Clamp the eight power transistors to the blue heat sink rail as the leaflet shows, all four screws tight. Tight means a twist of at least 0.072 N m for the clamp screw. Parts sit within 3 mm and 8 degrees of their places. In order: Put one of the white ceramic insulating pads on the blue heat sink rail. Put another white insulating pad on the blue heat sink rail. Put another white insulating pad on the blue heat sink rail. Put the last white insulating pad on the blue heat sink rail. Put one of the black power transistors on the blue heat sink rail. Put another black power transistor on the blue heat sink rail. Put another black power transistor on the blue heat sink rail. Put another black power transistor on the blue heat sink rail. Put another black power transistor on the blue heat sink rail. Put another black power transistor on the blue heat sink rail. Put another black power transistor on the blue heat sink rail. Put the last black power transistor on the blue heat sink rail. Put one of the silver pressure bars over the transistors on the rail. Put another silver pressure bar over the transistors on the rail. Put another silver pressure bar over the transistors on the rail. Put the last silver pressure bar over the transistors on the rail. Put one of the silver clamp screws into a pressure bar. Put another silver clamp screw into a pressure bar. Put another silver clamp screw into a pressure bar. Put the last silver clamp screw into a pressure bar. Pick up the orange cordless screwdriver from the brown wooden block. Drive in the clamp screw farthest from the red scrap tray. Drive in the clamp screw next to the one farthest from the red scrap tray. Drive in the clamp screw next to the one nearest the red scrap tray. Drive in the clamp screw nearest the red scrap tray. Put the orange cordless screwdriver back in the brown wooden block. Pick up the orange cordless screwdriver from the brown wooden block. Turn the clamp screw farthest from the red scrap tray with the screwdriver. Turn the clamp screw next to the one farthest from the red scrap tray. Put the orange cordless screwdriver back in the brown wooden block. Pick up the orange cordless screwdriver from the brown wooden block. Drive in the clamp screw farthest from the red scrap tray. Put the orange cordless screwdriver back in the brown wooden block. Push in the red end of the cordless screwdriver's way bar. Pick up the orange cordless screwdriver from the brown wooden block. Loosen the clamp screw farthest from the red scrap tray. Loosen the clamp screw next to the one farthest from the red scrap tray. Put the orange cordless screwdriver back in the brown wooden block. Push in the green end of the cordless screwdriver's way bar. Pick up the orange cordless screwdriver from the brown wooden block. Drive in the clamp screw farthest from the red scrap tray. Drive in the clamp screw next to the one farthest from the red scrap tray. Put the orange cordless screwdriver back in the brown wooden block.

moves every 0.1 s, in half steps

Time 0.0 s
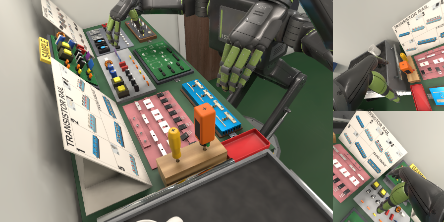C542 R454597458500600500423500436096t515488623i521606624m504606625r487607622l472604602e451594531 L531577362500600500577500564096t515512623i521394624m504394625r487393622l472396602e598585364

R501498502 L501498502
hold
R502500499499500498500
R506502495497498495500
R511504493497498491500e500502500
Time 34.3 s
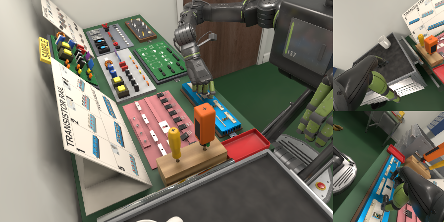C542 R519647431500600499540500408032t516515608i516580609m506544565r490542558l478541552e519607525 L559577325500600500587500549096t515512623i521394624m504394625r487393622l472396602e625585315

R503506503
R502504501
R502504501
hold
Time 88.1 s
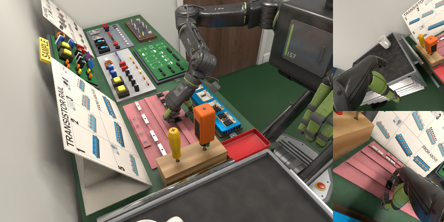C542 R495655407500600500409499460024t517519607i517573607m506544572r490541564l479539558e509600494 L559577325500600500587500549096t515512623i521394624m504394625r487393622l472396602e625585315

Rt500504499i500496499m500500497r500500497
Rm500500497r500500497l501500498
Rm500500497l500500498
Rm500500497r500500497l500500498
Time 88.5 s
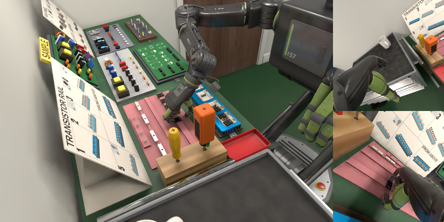C542 R495655407500600500409499460024t517519607i516573608m506544568r490541561l479540555e509600494 L559577325500600500587500549096t515512623i521394624m504394625r487393622l472396602e625585315

hold
R501492502m500500497r500501497l501501498
R503484503
R501480502
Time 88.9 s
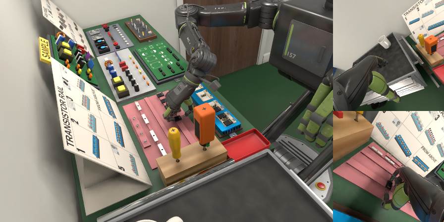C542 R495653407500600500409500460024t517519607i516574608m506544565r490541558l479540553e509599494 L559577325500600500587500549096t515512623i521394624m504394625r487393622l472396602e625585315

R501478504i501495499m500501499r500501499l500501499
R508468507
R522460511
R544460520
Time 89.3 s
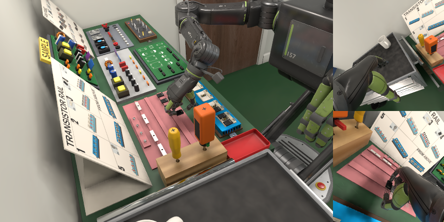C542 R498646409500600500409499460025t517519607i517573608m506545564r490542557l479541552e509596495 L559577325500600500587500549096t515512623i521394624m504394625r487393622l472396602e625585315

R567464527e502476513
R579476530
R580488533
R580502533
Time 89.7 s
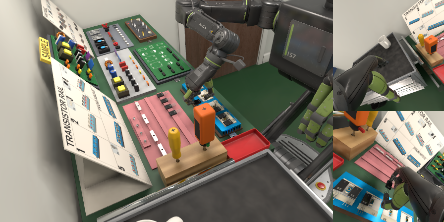C542 R515642415499600499409499460025t517519607i517573608m506545564r490542557l479541552e509593497 L559577325500600500587500549096t515512623i521394624m504394625r487393622l472396602e625585315

R574510531
R558518524
R537522515501498498500e501506490
R519514508
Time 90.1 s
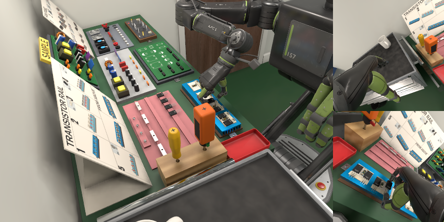C542 R526646419500600500409499459025t517519607i517573608m506545564r490542557l479541552e509594496 L559577325500600500587500549096t515512623i521394624m504394625r487393622l472396602e625585315

hold
hold
hold
R501502502
R499506502500498500500
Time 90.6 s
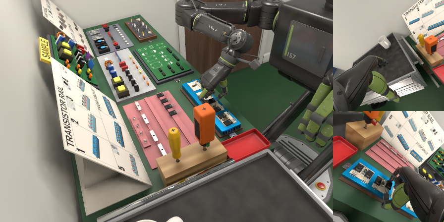C542 R526647419500600500409500459025t517519607i517573608m506545564r490542557l479541552e509595496 L559577325500600500587500549096t515512623i521394624m504394625r487393622l472396602e625585315

R499508502
R501508504
R501508504
R501508504
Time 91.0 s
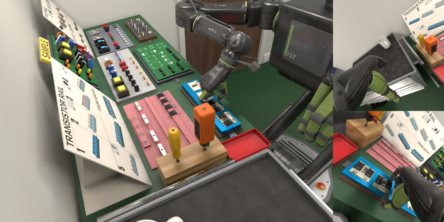C542 R526649420500600500409500458025t517519607i517573608m506545564r490542557l479541552e509596496 L559577325500600500587500549096t515512623i521394624m504394625r487393622l472396602e625585315

R501504504
hold
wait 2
R500498500
hold
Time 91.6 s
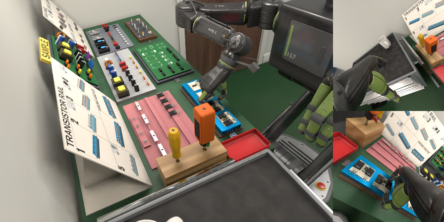C542 R525649420500600500409500458025t517519607i517573608m506545564r490542557l479541552e509596497 L559577325500600500587500549096t515512623i521394624m504394625r487393622l472396602e625585315

hold
hold
hold
R502498501
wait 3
Rt500502499i500498499
Rt501500500i500499500
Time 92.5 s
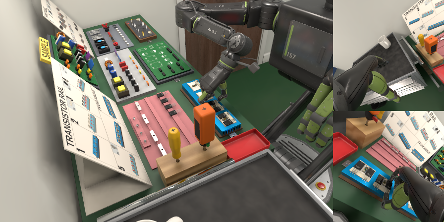C542 R526649420500600500409500458025t517519607i517573608m506545564r490542557l479541552e509596496 L559577325500600500587500549096t515512623i521394624m504394625r487393622l472396602e625585315

R502496501t498498501i500502500
Rt498496502i500504500
Rt499497500i499505500m500500502r500500501l500499501
Rm500499505r500500503l500500503
